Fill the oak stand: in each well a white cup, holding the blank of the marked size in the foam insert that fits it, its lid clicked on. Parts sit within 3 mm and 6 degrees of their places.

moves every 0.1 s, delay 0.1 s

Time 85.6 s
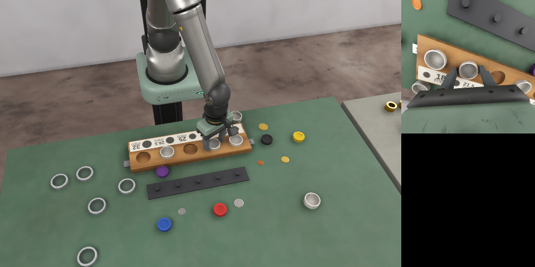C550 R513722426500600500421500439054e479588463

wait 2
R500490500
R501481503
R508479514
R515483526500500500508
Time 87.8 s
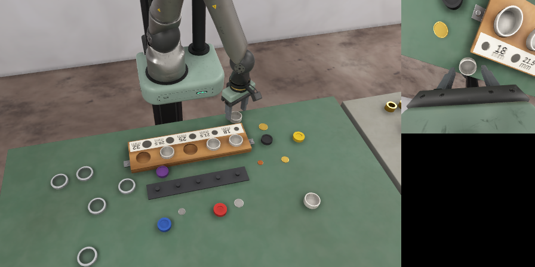C550 R533722460500600500422500438060e492584476

R500506500
hold
hold
R500499500500500499460
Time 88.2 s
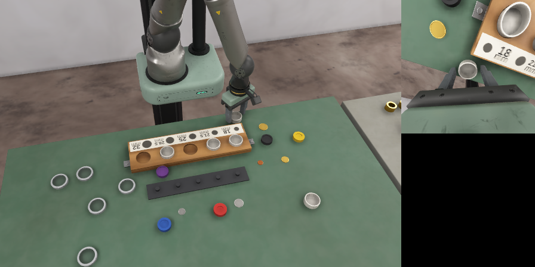C550 R533725460500600500422500438058e494586474

R500500500500500500460
R500500500500500500460
R500500500500500500490
R499499500500500500490
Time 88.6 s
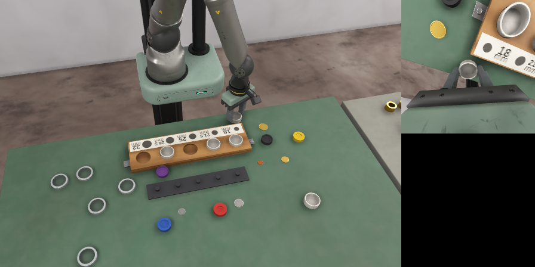C550 R534725460500600500422500438044e494586474

R500491500500500500490
R499481499
R494473494500501500500
R487470488500503500500
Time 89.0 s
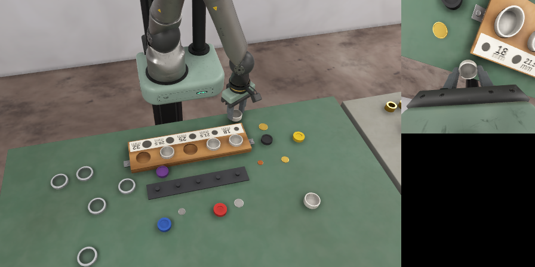C550 R533721460500600500422500438044e491584477

R478476479500505500500
R470485471500505500500
R466492466500505500500
R465497465500505501500
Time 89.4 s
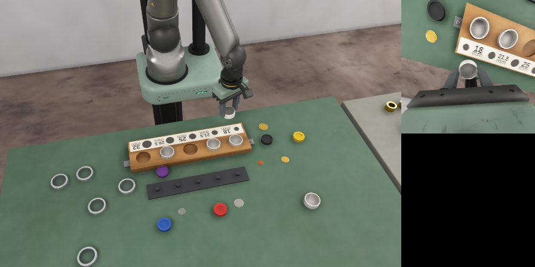C550 R524710451501600500418500443044e480579485

R465500465500505501500
R464501466500506500500e486502487
R464501466500506500500
R465502466500505500500
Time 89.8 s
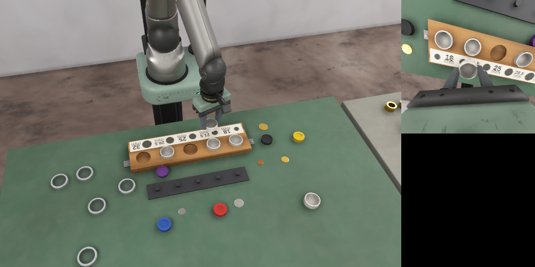C550 R508710435501600500413501450044e475580481

R470507471499504501500
R476511477499504501500
R487514486
R495515496
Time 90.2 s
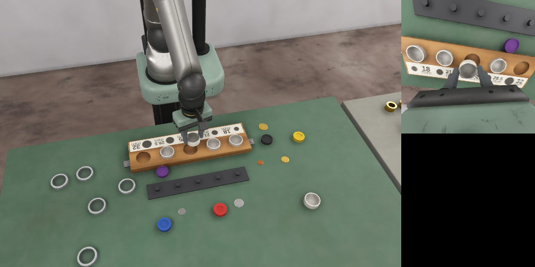C550 R495712422500600500410500456044e470583473

R499510500
hold
hold
hold
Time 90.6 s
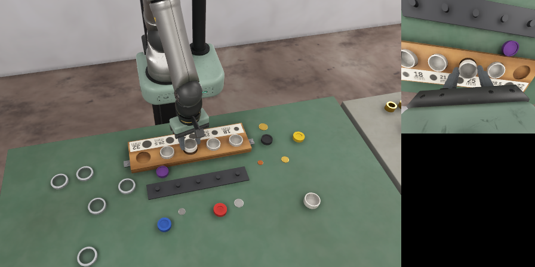C550 R493717421500600500410500456044e470584469

R501504500
R501508500
R501510500
R500509500
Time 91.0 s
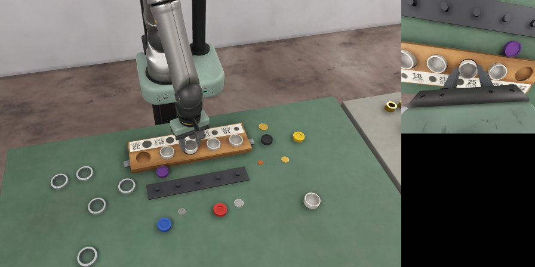C550 R494719421500600500410500457044e471585467

R500506500
R500503500
hold
R500500500500500500510
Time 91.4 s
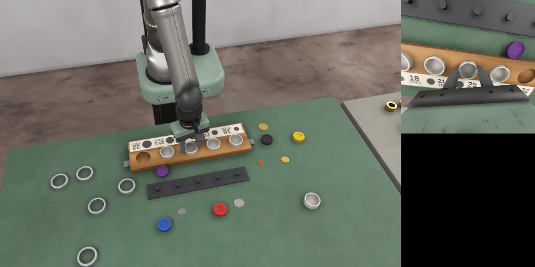C550 R494721421500600500410500456044e471586464

hold
hold
hold
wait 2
R501490500
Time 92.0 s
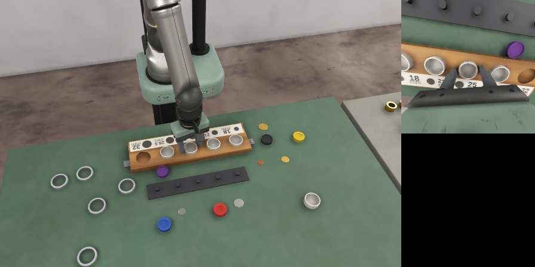C550 R494721421500600500410500456054e471586464

R504480498
R516480492
R530485485500500500508
R541491480
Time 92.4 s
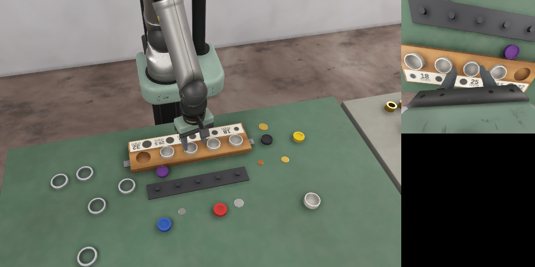C550 R499714419500600500410500456057e471584469

R546495478
R548498476
R549500476
R549500476
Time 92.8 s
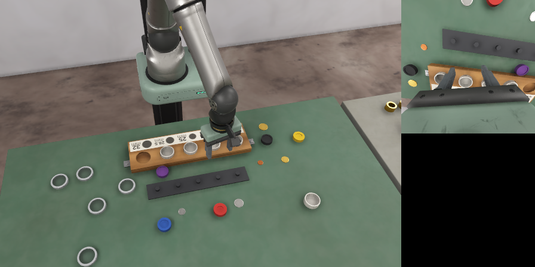C550 R519712409500600500410500456062e479589461

R548500476
R547500476
R548500476
R549500476500499499500
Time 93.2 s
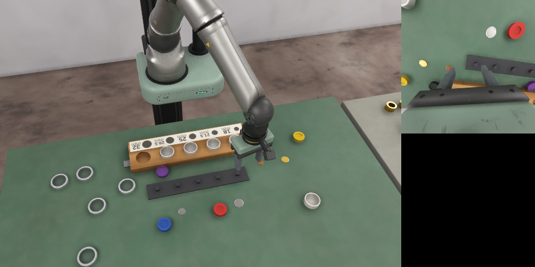C550 R541712398500600500410500456062e490597451

R548500477e524528480
R548500477e526531481
R548501476
R548502476
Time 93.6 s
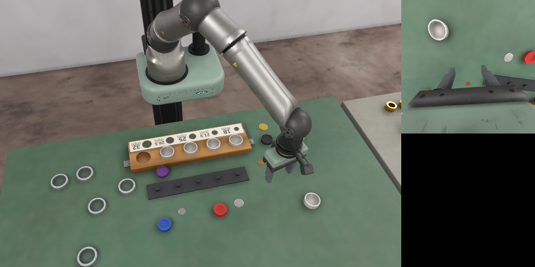C550 R562712387500600501410500456062e501610442

R547503476
R542505479
R535509483
R522513489
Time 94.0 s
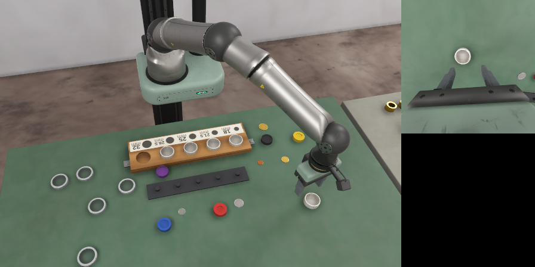C550 R582714378500600501410500456062e516628437

R511515494
R504509497
hold
hold
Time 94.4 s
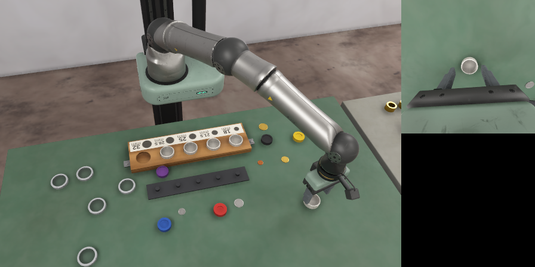C550 R587719376500600500410500456062e522639435

hold
R497508500
R496515500500500500496
R497515500
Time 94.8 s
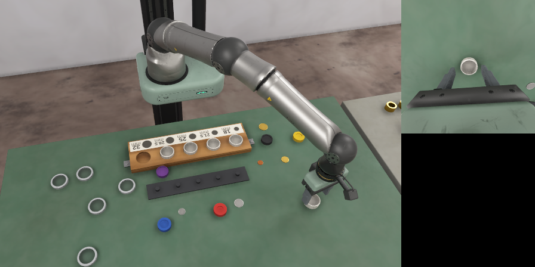C550 R586721376500600500410500455062e522638435

R499511500
R499506500
hold
hold
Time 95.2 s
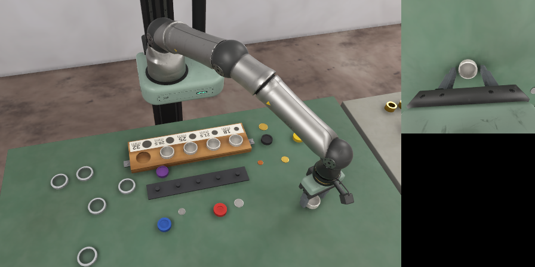C550 R585725376500600500410500455058e521640434

R500500500500500500460
R500500500500500500460
R500500500500500500460
R500500500500500500490
R500498500500500500490
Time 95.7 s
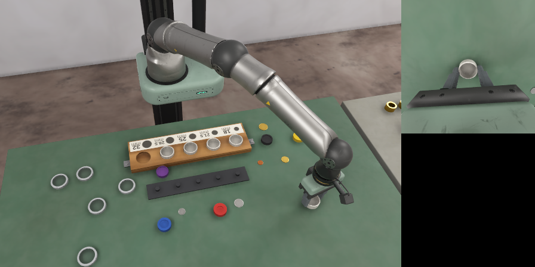C550 R585725376500600500410500456044e521640434

R500489500500500500490
R499479500
R490471503500501500500
R479469506500503500500
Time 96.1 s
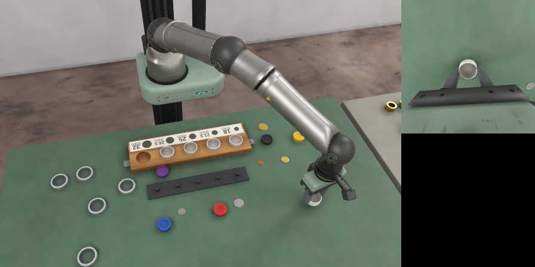C550 R585719376500600500410500456044e521638435

R465476510500504500500
R454486514501505500500
R448493515501505500500
R448497515500505501500e465465510
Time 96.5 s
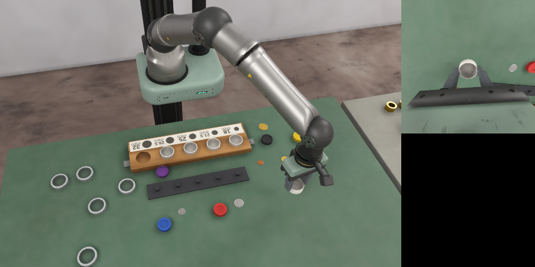C550 R568710381501600500408501462044e509619439

R448500515500505501500e467470511
R448500515501504500500
R448500515501505500500
R449500515501505501500
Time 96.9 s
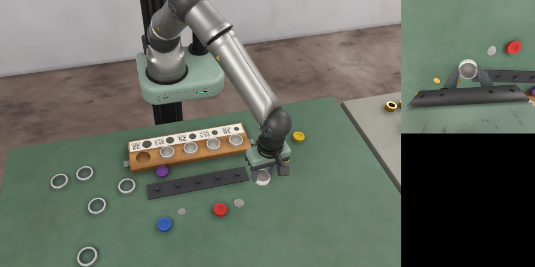C550 R544709387501600500405501469044e494605444

R448500515500505501500
R448500514500505500500
R448499515501505500500
R448500515501505500500
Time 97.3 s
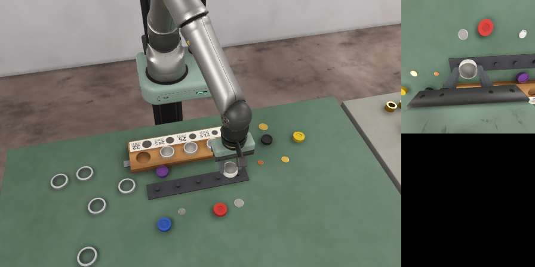C550 R521709394501600500403500476044e483595452

R448500515500504500500
R448500514500504501500
R448500514500505501500
R448500515500505500500
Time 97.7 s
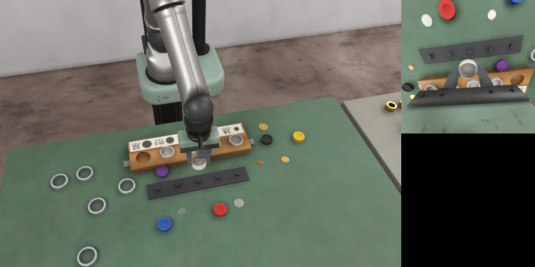C550 R498710401500600500401500483044e473589460

R448500515500505500500
R448500515501505500500
R448501515501505500500
R449502514500505501500
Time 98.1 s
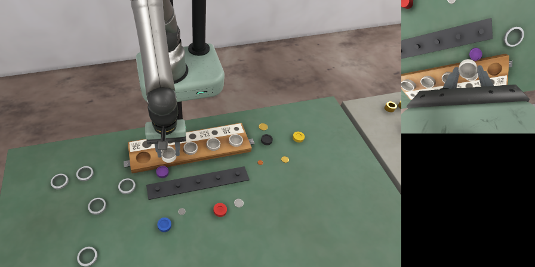C550 R474710407501600500400501491044e465585468

R456506513500504501500
R464510511500503501500
R478514505500502500500
R492516502
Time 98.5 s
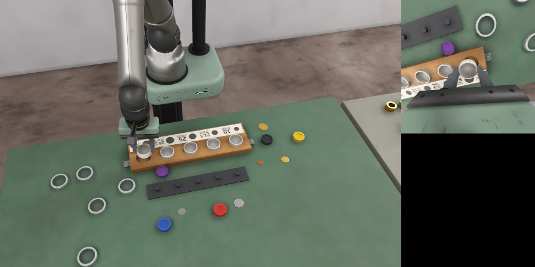C550 R456713413500600500400500497044e459584471

R499511500
hold
R500500500
hold
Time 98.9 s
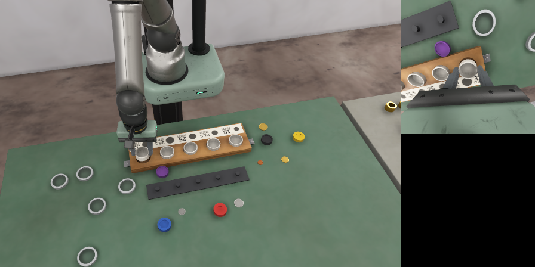C550 R455717413500600500400500497044e458586467

R500501500
R501504500
R501508500
R500510500
R500509500
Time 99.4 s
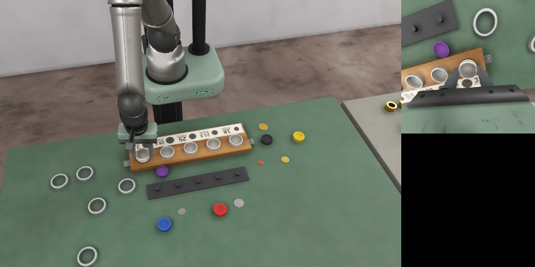C550 R456719413500600500400500497044e457587466

R500506500
R500503500
hold
R500501500500500500510
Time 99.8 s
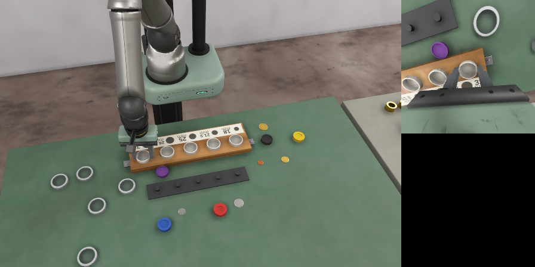C550 R456721413500600500400500497044e457588464

hold
hold
hold
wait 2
R500492500
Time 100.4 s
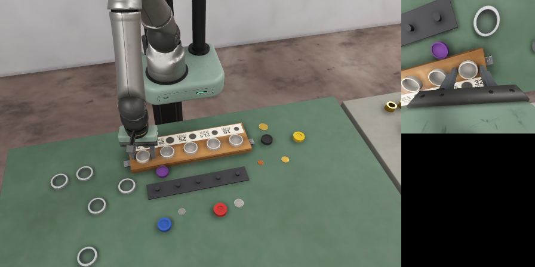C550 R456722413500600500400500497054e457588463

R501483499
R508479494500498500500
R516480488500496500500
R524488482500495500500e505501497
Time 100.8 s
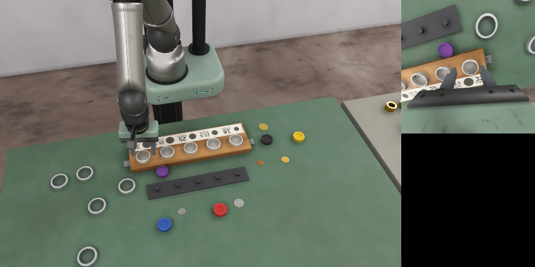C550 R458714411500600500400500495054e458586467

R529497478500495500500e505506486
R527508479500495500500e505510480
R521515485500495500500
R511516492
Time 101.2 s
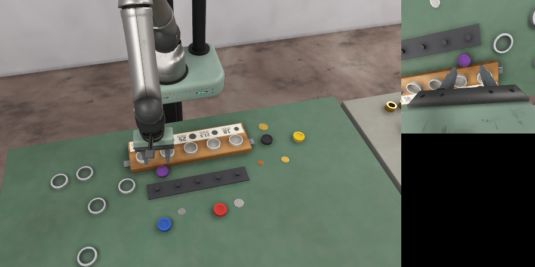C550 R470715402500600500401500487054e461588463

R504514497500499500500
R501509500
R500503500
hold
